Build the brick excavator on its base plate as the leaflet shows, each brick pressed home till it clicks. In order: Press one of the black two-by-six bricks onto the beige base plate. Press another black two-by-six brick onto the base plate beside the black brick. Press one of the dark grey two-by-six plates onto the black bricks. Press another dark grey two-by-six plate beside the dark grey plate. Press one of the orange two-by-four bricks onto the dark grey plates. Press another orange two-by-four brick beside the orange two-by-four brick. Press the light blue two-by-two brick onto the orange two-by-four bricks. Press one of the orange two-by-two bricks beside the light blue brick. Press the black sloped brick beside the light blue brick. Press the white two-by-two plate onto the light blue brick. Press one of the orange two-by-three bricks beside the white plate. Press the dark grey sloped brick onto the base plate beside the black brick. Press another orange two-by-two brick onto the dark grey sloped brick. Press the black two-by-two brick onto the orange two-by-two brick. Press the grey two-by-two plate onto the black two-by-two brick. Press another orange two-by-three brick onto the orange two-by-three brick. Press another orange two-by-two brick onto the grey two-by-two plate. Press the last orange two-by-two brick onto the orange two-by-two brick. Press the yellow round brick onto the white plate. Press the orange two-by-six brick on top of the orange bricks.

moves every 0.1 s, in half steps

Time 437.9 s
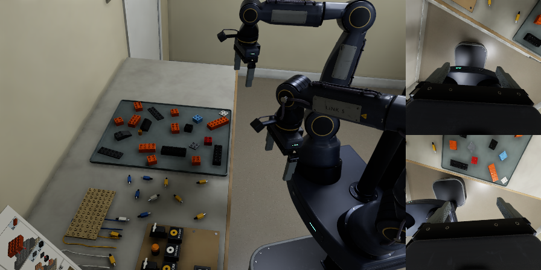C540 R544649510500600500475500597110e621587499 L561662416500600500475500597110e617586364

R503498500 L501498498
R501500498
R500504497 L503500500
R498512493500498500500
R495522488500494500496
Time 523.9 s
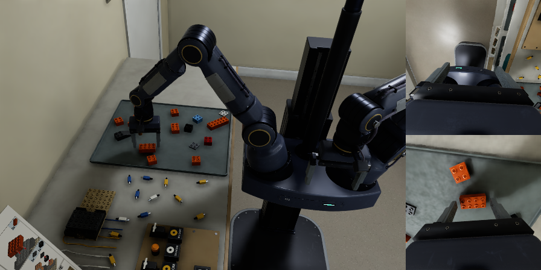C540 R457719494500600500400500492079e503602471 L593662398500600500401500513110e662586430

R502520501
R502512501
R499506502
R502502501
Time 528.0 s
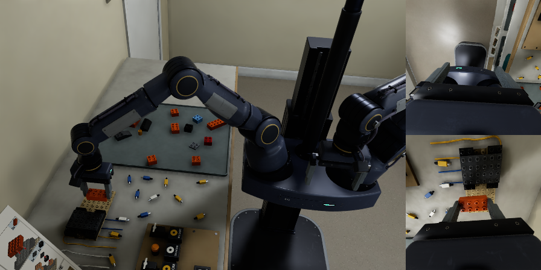C540 R428708419499600501400499510062e494613445 L593662398500600500401500513110e662586430

R469502412
R471500419
R477504437
R484512453
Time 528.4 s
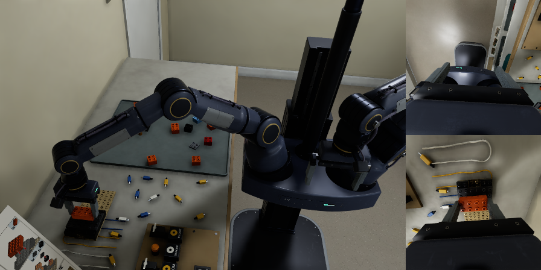C540 R422709403499600501401499511062e490624436 L593662398500600500401500513110e662586430

R494514476
R499510494
R502504501
R502502501
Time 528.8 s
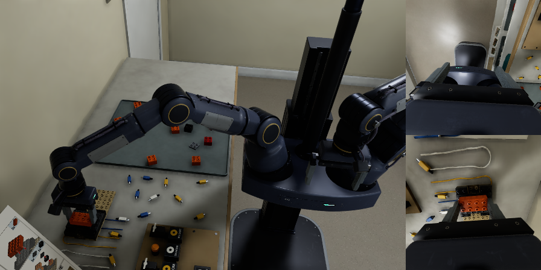C540 R421712401499600500401499511062e488627434 L593662398500600500401500513110e663586430

hold
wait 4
R502496504
hold
hold
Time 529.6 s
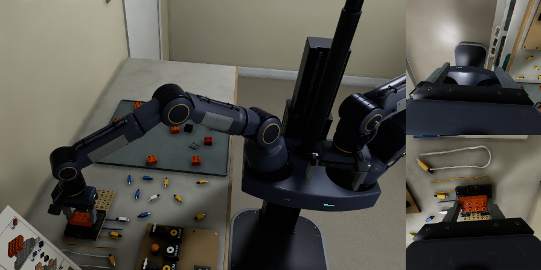C540 R421712401499600500401499511062e488627434 L593662398500600500401500513110e662586430

hold
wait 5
R502500501500502500500
R499502502
R499502502
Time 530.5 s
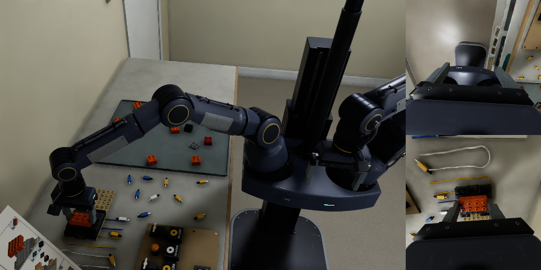C540 R421712401499600500401499512062e488628434 L593662398500600500401500513110e662586430

R499504502501500498500
R502504501
R502506501
hold
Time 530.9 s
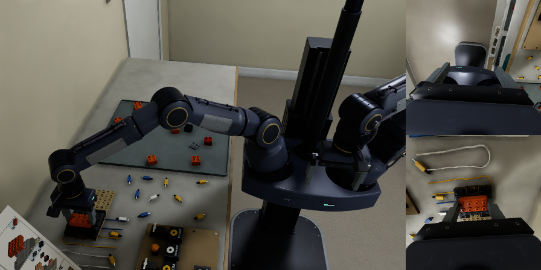C540 R420714401500600501401500512062e487629434 L593662398500600500401500513110e662586430

R503502503
hold
hold
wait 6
R502500501
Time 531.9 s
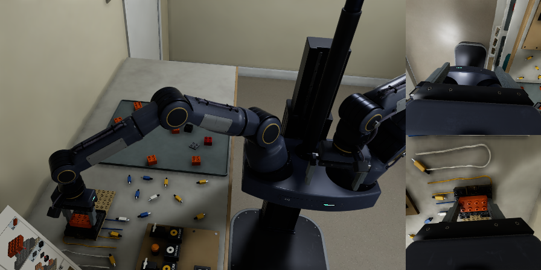C540 R420714401500600501401500512062e487629434 L593662398500600500401500513110e662586430

R502506501
R502510501
R502514501
R502520501
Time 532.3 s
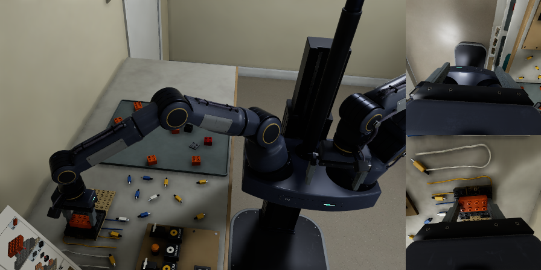C540 R420715401500600501401500512062e487630433 L593662398500600500401500513110e662586430

R502524501
R502528501
hold
R503528503
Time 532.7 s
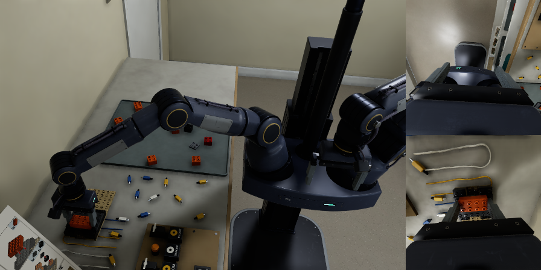C540 R420716401500600501401499512062e487631433 L593662398500600500401500513110e662586430

hold
R503528503
R503530503
R503532503
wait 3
R503526503
R503518503
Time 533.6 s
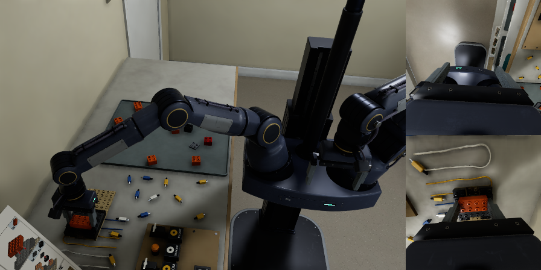C540 R420716401499600500401499512062e487631433 L593662398500600500401500513110e662586430

R503510503
R503506503
R503502503
hold
R503500503
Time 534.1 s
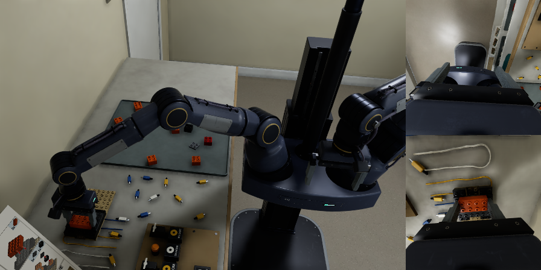C540 R420716401499600500401499512062e487630434 L593662398500600500401500513110e662586430

R503498503
hold
hold
R503498503500500500516
hold
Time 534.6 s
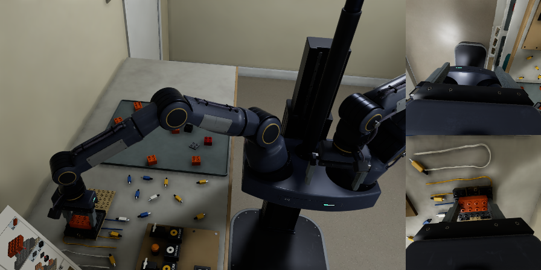C540 R420716401499600501401499512062e487630434 L593662398500600500401500513110e662586430

hold
hold
hold
hold
hold
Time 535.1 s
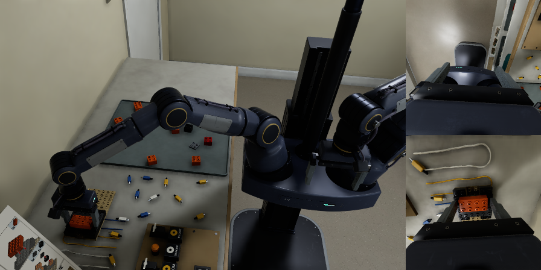C540 R420716401500600501401500512078e487630434 L593662398500600500401500513110e662586430

hold
R502494501
R502488501
R502478501
R502466501
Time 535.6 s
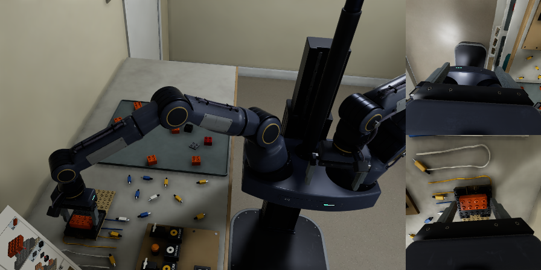C540 R420713401500600501401500512078e487629434 L593662398500600500401500513110e662586430

R501456508
R503454518
R507466539
R511484556
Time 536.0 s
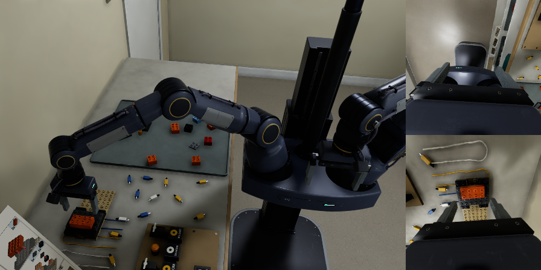C540 R421705407500600501401499512078e489624437 L593662398500600500401500513110e662586430

R512496567
R511500569
R511500566
R510500563500502500500
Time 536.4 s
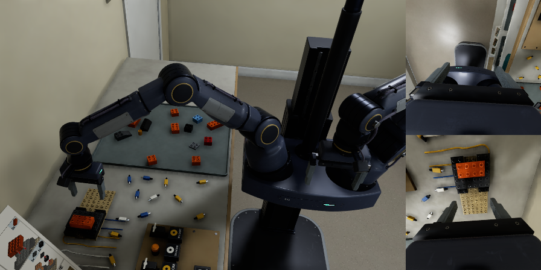C540 R423706421500600500401500512078e491617444 L593662398500600500401500513110e662586430

R512500564500504500500
R511500569500506500500
R511498569500512500500
R509498567500518500500
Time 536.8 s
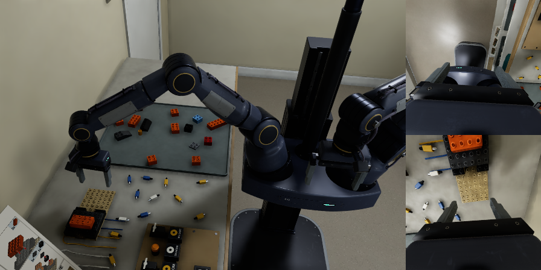C540 R425706435500600500402500518078e493613450 L593662398500600500401500513110e662586430

R511498566500524500500
R511500566500528500500
R512500564500530500500
R512500564500532500500
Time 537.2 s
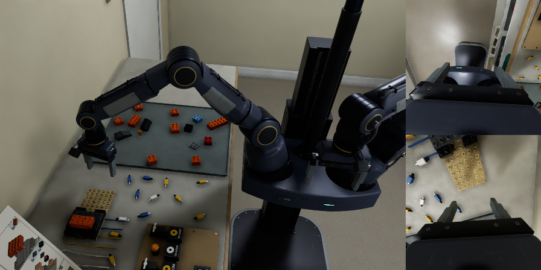C540 R426706448500600500408499538078e495610454 L593662398500600500401500513110e662586430

R512500567500534500500
R512502567500534500503
R509502567500532500500
R509500567500532500500
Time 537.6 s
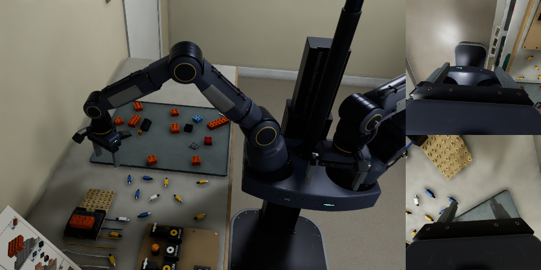C540 R428707462500600500420500560078e496608458 L593662398500600500401500513110e662586430

R511500569500532500500
R512500567500532500503
R513500563500532500496
R513500563500532500500
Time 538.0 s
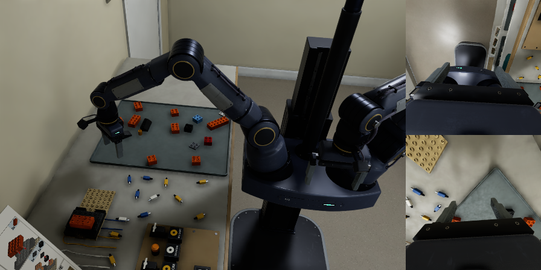C540 R430707474500600500434500575081e496608461 L593662398500600500401500513110e662586430

R513498566500532500500
R512498567500532500500
R511498566500532500500
R511500566501532498500
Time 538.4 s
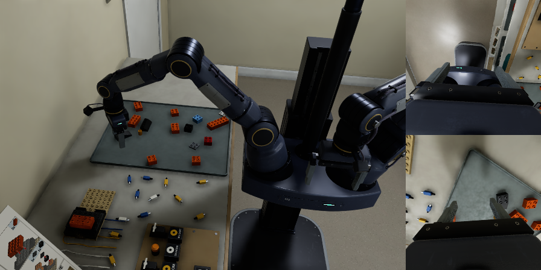C540 R432707490500600500457500590077e496609465 L593662398500600500401500513110e662586430

R512500564500532500500
R511500566500532500503
R511500566500534500500
R512502564500534500500
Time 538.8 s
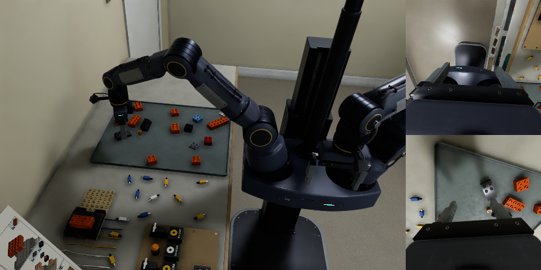C540 R434708504501600500480500598080e494611469 L593662398500600500401500513110e662586430

R512502564502532501496
R511502566502532501500
R509502567500532500500
R511504569500532500500
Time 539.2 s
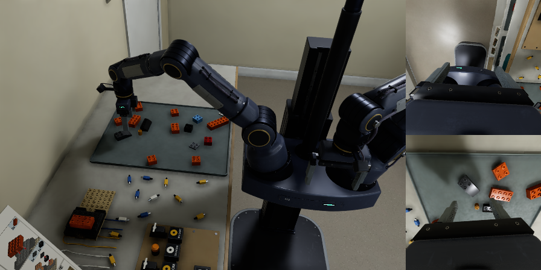C540 R436709518501600500503500600076e491614473 L593662398500600500401500513110e662586430

R509508564500530500500
R509512564500530500500
R510516557500524500500
R509516552502518501500
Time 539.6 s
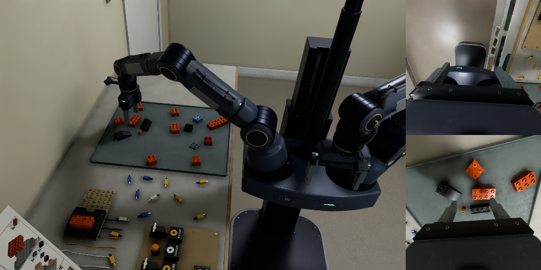C540 R438712531501600500523500597076e488620479 L593662398500600500401500513110e662586430

R507512542502512501500
R506508536
R506506524500502500500
R504502514
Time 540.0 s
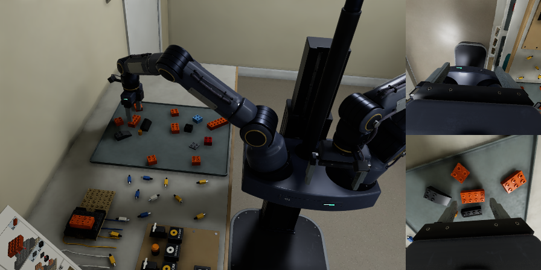C540 R439714537501600500527499596076e487623484 L593662398500600500401500513110e662586430

hold
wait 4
R501500498
hold
hold
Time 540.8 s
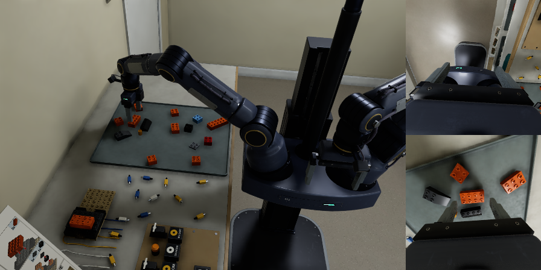C540 R439714537501600501527499596076e487624484 L593662398500600500401500513110e662586430

hold
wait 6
R500502500499500502500
R498508499
R497514497
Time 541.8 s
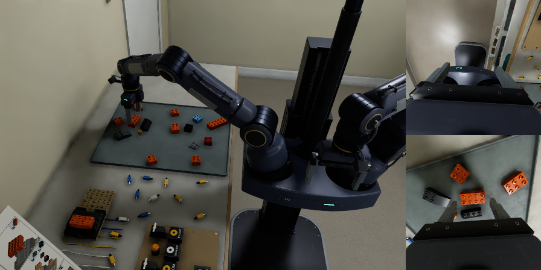C540 R438715537500600500527500596076e486624484 L593662398500600500401500513110e662586430

R497520497
R498524499
R500524500
R502520501
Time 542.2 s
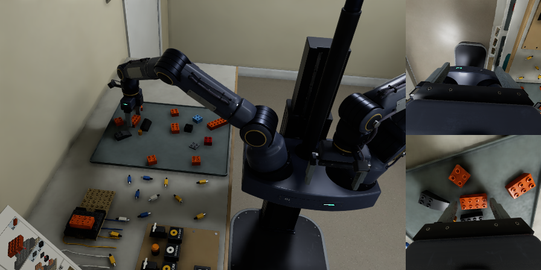C540 R438721537500600500527500596076e485627485 L593662398500600500401500513110e662586430

R502512501
R502506501
hold
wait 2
R501500498500498500460
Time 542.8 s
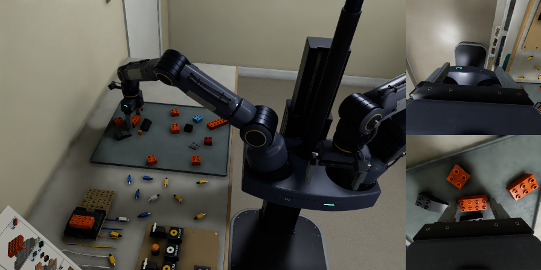C540 R438722537500600500527500596076e484628485 L593662398500600500401500513110e662586430

R501500498500498500460
R501498498500500500460
R502498501
hold
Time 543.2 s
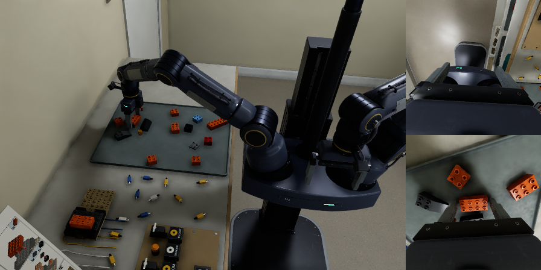C540 R437722537500600500527500596076e484628485 L593662398500600500401500513110e662586430

hold
hold
R503498500500500500460
R503498500500500500490
R503498500500500500490
R502498501500500500490
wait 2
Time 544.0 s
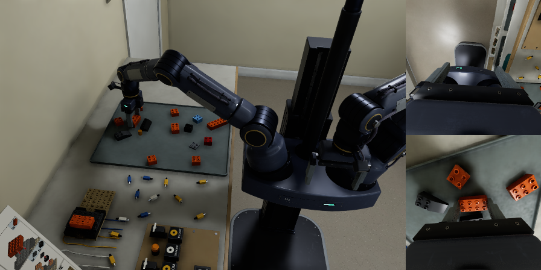C540 R438722537501600500527500596062e484628485 L593662398500600500401500513110e662586430

hold
R501498498
hold
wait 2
R502494501
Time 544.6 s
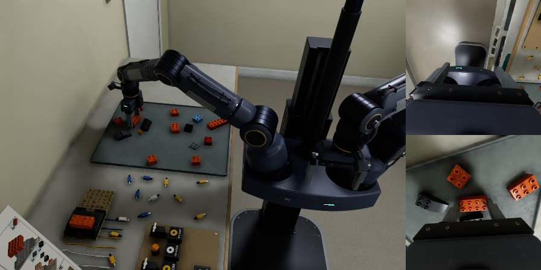C540 R437722537501600500527500596062e484628485 L593662398500600500401500513110e662586430

R502488501
R502478501
R500470500
R501462496
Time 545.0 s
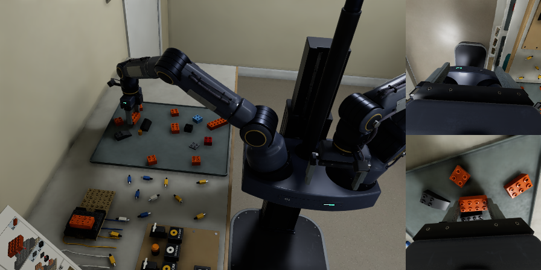C540 R437717537501600500527500596062e485626485 L593662398500600500401500513110e662586430

R499458489
R497464472
R496474455
R496484442500496500500
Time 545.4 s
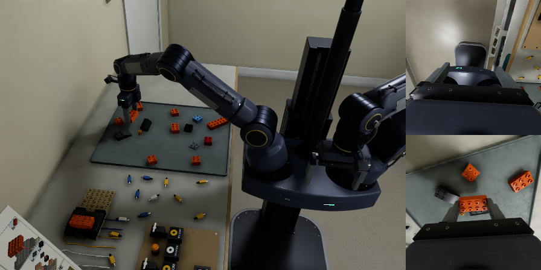C540 R437711532500600500527500596062e487621481 L593662398500600500401500513110e662586430

R496490439500490500500
R494494438500484500500
R494494441500478500500
R495494444499472502500
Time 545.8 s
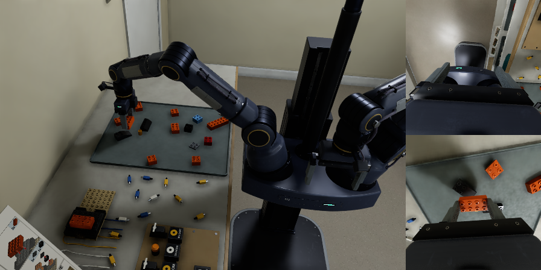C540 R435710517500600500513500599062e490616474 L593662398500600500401500513110e662586430

R495494444499468502500
R496494442500466500500
R496492442500466500500
R492492441500466500500
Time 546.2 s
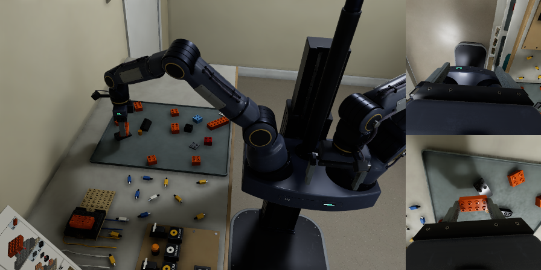C540 R433709505500600500488500599062e492612470 L593662398500600500401500513110e662586430

R492494444500468500500
R492492441500466500500
R494492441500466500500
R494492441500468500500
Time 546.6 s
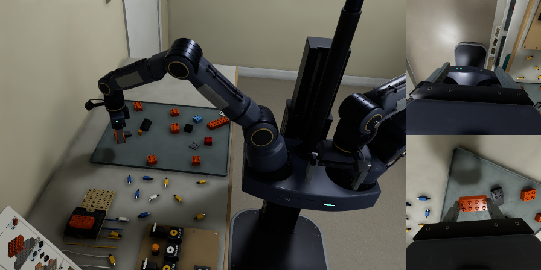C540 R432708492500600500464500593062e494610466 L593662398500600500401500513110e662586430

R494492441500466500500
R493492442500466500500
R495492444500468500500
R494492441500466500500
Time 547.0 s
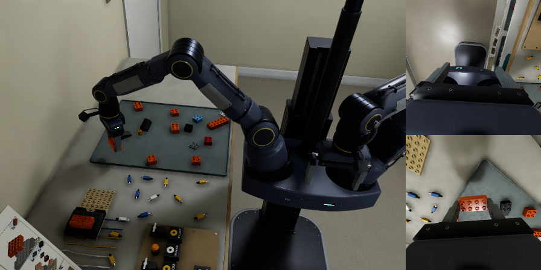C540 R430706480500600501443499582062e496608463 L593662398500600500401500513110e662586430

R494494441500466500500
R493494442500466500500
R494496441500466500500
R494496441499468502500
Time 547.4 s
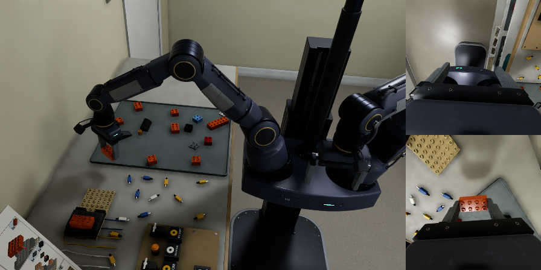C540 R428706467500600501424499565062e496608460 L593662398500600500401500513110e662586430

R496496439499468502500
R496492442500468500500
R494490441500466500500
R494492441500466500500
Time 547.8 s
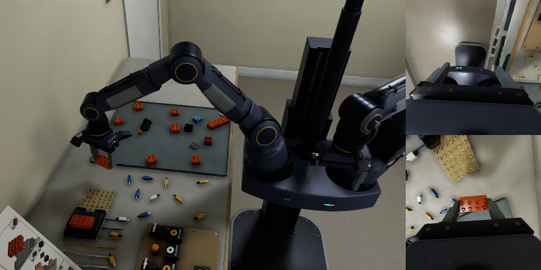C540 R427704454499600501410499544062e496608457 L593662398500600500401500513110e662586430

R495494444500466500500
R493494445500466500500
R492494444500468500500
R493496442500472500500
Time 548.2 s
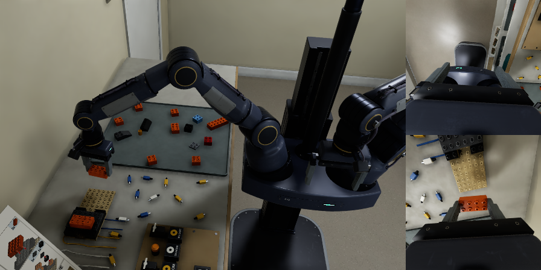C540 R425704441500600501402499522062e495610454 L593662398500600500401500513110e662586430

R493496442499478502500
R493496442499486502500
R496498442500492500500
R496498439500496500500
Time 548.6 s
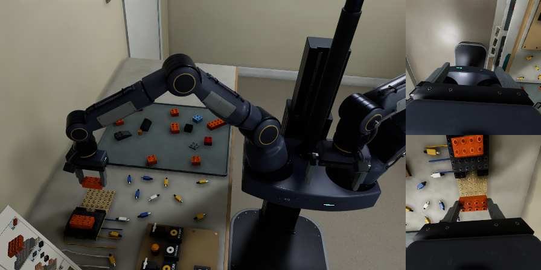C540 R424704430499600501401499512062e493613449 L593662398500600500401500513110e662586430

R497500441
R496500442
R493500445
R494500448
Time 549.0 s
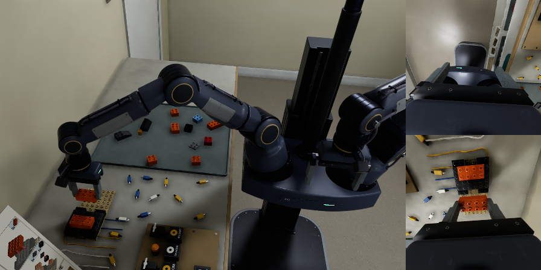C540 R422704416499600501401499512062e491617443 L593662398500600500401500513110e662586430

R495504452
R498510465
R498514480
R499512492
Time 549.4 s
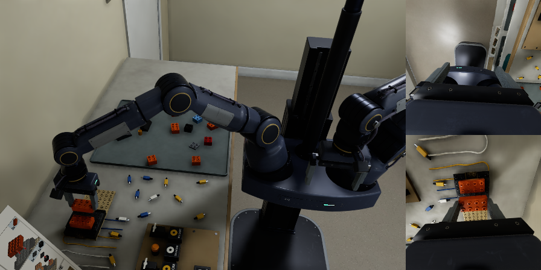C540 R421707409499600501401499512062e490622439 L593662398500600500401500513110e662586430

R500506497
R502502501
hold
R502498504
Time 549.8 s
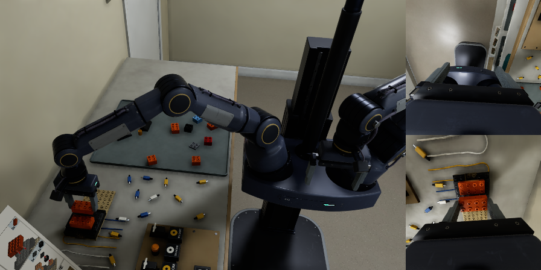C540 R421708409499600500401499512062e489623439 L593662398500600500401500513110e662586430

hold
hold
hold
hold
hold
R503498503
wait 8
R503500503
R503502503
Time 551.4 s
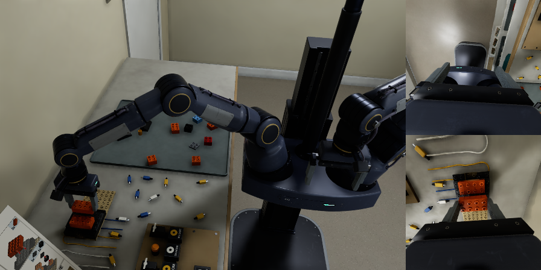C540 R421708410499600500401499512062e489622439 L593662398500600500401500513110e662586430

R502504504
R502506504
R503508503
R503508503
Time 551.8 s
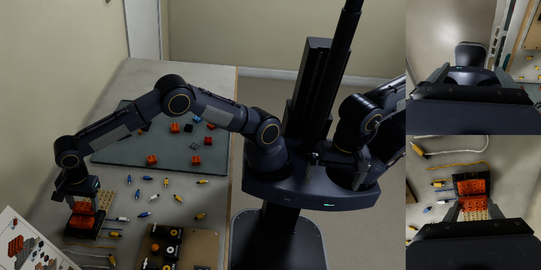C540 R421710410499600500401499512062e489623439 L593662398500600500401500513110e662586430

R503510503
R503510503
R503510500
R501508498
